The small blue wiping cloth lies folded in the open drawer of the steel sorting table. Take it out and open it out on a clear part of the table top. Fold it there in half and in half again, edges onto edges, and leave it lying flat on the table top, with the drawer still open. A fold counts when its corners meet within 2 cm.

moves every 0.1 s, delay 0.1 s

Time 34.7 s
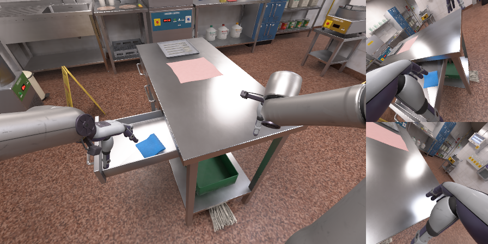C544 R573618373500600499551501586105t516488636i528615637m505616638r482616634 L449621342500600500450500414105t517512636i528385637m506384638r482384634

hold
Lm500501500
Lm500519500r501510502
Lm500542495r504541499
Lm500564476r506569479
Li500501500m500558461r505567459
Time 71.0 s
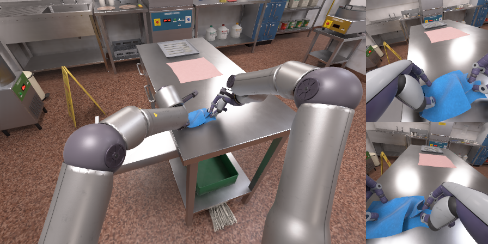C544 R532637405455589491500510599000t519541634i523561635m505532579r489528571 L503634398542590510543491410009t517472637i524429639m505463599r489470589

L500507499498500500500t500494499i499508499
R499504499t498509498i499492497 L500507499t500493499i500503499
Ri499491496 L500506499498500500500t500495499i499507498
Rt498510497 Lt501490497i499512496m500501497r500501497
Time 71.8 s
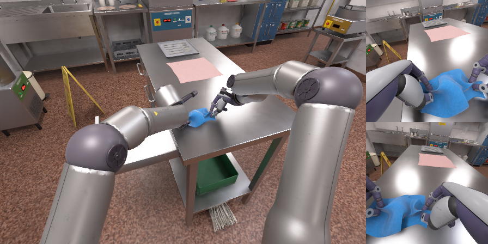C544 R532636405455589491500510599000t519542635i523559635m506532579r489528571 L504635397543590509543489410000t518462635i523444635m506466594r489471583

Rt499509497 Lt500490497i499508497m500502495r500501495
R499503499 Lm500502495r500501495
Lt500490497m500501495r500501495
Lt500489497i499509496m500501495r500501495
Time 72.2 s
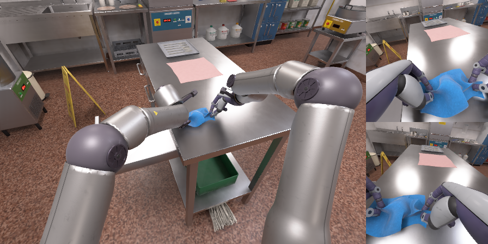C544 R532636404455589490500511599000t519543635i523559635m505532579r489528571 L503635397543590509542488410000t518462635i523445636m506468588r489473576

Lt500488497m500501495r500500495
Lm500501495
Lm500501495r500499497
Li499510496m500500496
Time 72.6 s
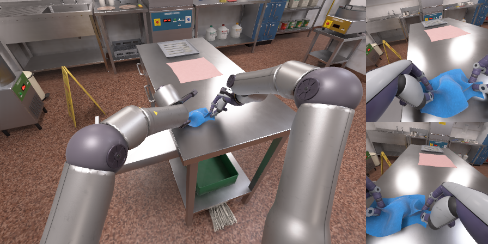C544 R532636404455589490500511599000t519543635i523559635m506532579r489528571 L503635397543590509542488410000t518461636i523444636m506469581r489473571

R500504500
Lt500488496m500499498
hold
Lt500487496
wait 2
R502492499501497499500 L498494497500501501500i499511495
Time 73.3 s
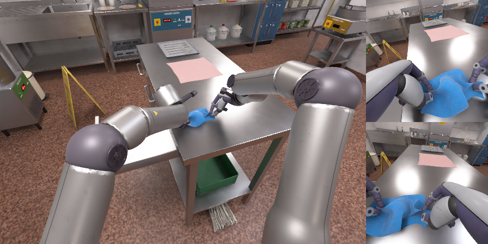C544 R532637405455589490500511599000t519543635i523559635m505532579r489528571 L503635397543590509543488410000t518461636i523445636m505468578r489472570

R506480499502495498500 L495482494501501503500
R509469497503494497500 L494469491502501503500
R510464495503493497500 L494463488502502504500
R509461490504493497500 L495461484502502504500
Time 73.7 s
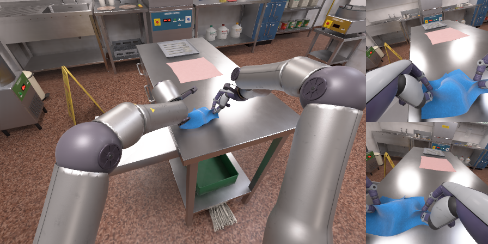C544 R535627403458590490493508599000t518543635i523559635m505532579r489528571 L501625394540591510542492409000t516460635i523444636m505468579r489472570

R508462487504494498500 L497463482502502504500
R508462484503495498500t500509497 L499462480502502504500
R508464482503495498500 L501464479501502504500
R508466479502496498500 L502466476500502504500
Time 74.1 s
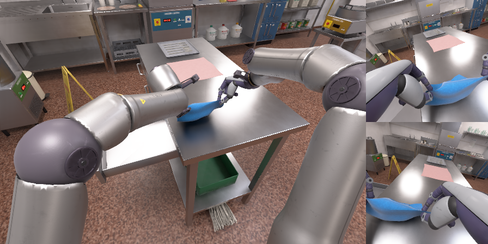C544 R539610398462592492484503599000t518543635i523559635m505532579r489528571 L500609386535593512539497408000t516460635i523444636m505468579r489472570

R509469476502496498500 L503468473500502504500
R510472473501497498500 L505471471500501503500
R511474469500498499500 L507474469500501502500
R512478468500498499500 L508478467499501502500
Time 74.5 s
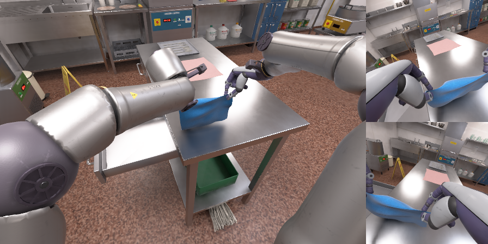C544 R542597387465593493479500598000t518543635i523559635m506532579r489528571 L502596374530594512537500407000t517460636i523444636m505468579r489472570

R513482466 L509481465
R514487464500499498500 L510487464499500501500
R514492462 L511491462499500501500
R514497461 L511496460
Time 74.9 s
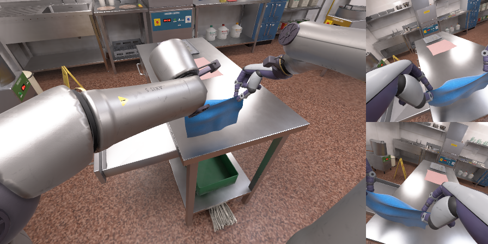C544 R547590371467594492477500597000t518543635i523559635m506532579r489528571 L506589359529595511537500407000t517460636i523444636m506468579r489472570

R514500463 L511500462
R511502470 L509502469
R509502479 L506502477
R505501489 L503502488
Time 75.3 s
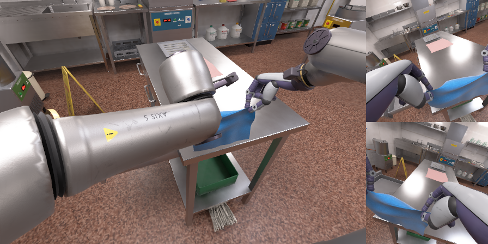C544 R552590357467594493477500597000t518543635i523559635m506532579r489528571 L511588344529595511537500407000t517460636i523444636m506468579r489472570

hold
L499501500
hold
Ri499492497
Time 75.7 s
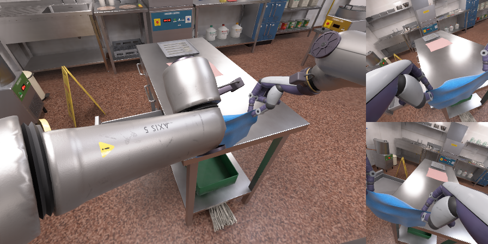C544 R553590355467594492477500597000t518543635i523559635m506532579r489528571 L512589342529595511537500407000t517460636i523444636m506468579r489472570

hold
hold
hold
Ri499492497
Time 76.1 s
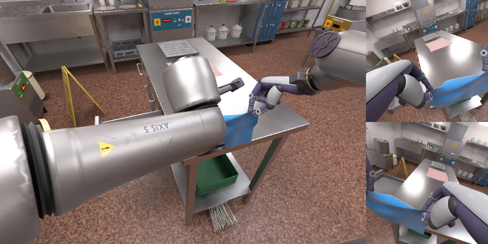C544 R553590355467594492477500597000t518543635i523558635m506532579r489528571 L512589342529595511536500407000t517460636i523444636m505468579r489472570

hold
hold
Rt500510497i499491497
hold
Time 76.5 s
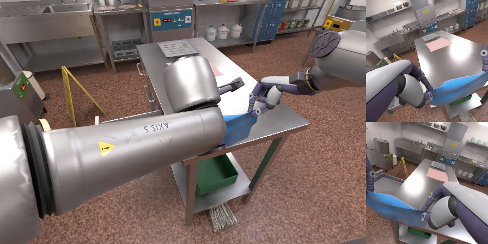C544 R553590355467594492477500597000t518543635i523558636m505532579r489528571 L512589342529595511536500407000t517460636i523444636m506468579r489472570

hold
Rt500511496i499490496
Rt500512496
hold
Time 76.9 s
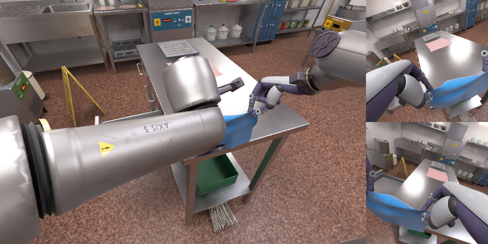C544 R553590355467594492477500597000t518543635i523558636m506532579r489528571 L512589342529595511536500407000t517460636i523444636m505468579r489472570

hold
hold
hold
hold
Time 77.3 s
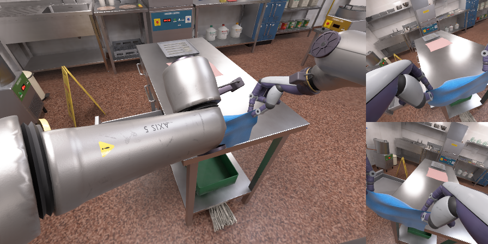C544 R553590355467594492477500597000t518543635i523558636m506532579r489528571 L512589342529595511536500407000t517460636i523444636m505468579r489472570

hold
hold
hold
hold
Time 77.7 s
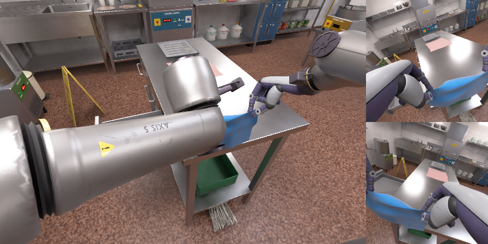C544 R553590355467594492477500597000t518543635i523558636m505532579r489528571 L512589342529595511536500407000t517460636i523444636m506468579r489472570

hold
hold
hold
hold
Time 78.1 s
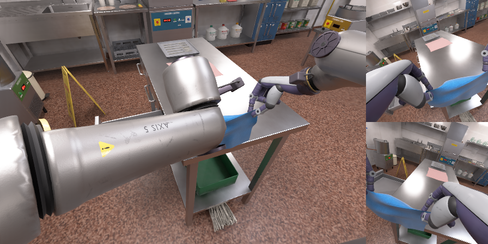C544 R553590355467594492477500597000t518543635i523558636m506532579r489528571 L512589342529595511536500407000t517460636i523444636m505468579r489472570

hold
hold
hold
hold
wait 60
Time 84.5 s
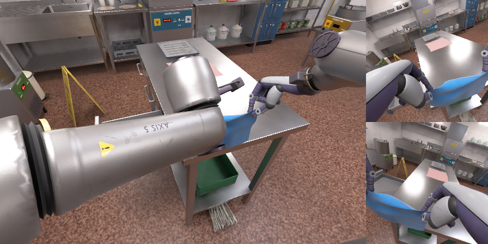C544 R553590355467594492477500597000t517543635i523558636m505532579r489528571 L512589342529595511536500407000t517460636i523444636m506468579r489472570

hold
hold
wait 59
R501513502 L499512502
R500526504 L499525505
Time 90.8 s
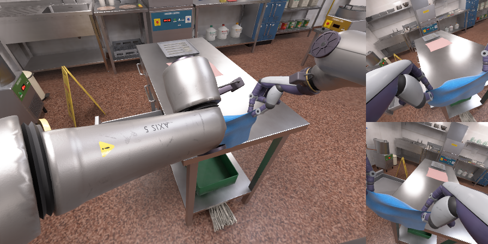C544 R553590355467594492477500597000t517543635i523558636m506532579r489528571 L512589342529595511536500407000t517460636i523444636m506468579r489472570

R498535509 L498535510500499500500
R496537514 L496537515
R493535523 L492534524
R490529530 L489528531
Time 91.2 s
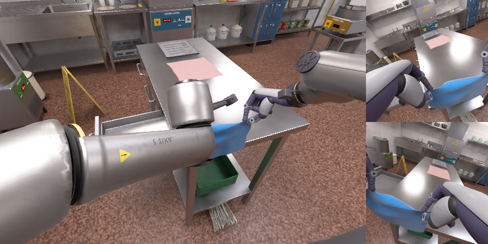C544 R551605359467594492477500597000t517544635i523558636m506532579r489528571 L511603347528595511537500407000t517460636i523444636m505468579r489472570

R489524534 L488525535
R489522536500500500500 L487524536500499499500
R489523537499500500500 L487524537
R490524536 L487525536499499499500
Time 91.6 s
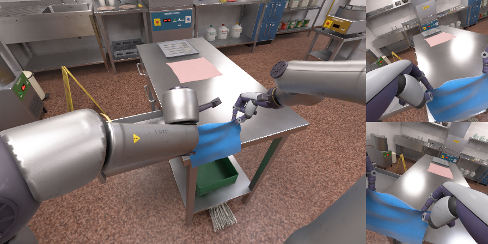C544 R546615374467594491477501597000t517544635i523558636m506532579r489528571 L506613362529595511538499407000t517460636i523444636m505468579r489472570

R490524536499500499500 L487526535
R490523535499501499500 L487525534499499499500
R491521531499501500500 L488521531499499499500
R493517526499500500500 L490517526499499499500
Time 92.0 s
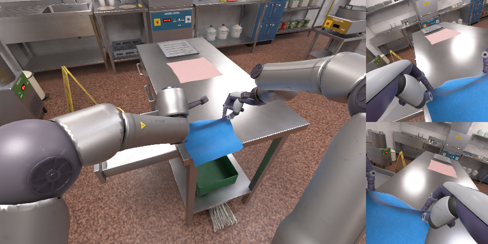C544 R541626388467594489477504597000t517544635i523558636m506532579r489528571 L501623376529595509539496408000t517460636i523444636m506468579r489472570

R494513524 L491514523
R494512523 L491513522499500500500
R494511523499501499500 L491513522
R494511523 L491513522499500499500
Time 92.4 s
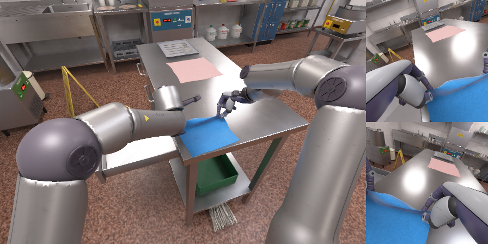C544 R538632398468594487477505597000t517543635i523558636m505532579r489528571 L498629386530595507539495408000t517460636i523444636m505468579r489472570

R494510521499500500500 L490512521499499499500
R496509518 L492510518
R499505511 L495506510499500500500
hold
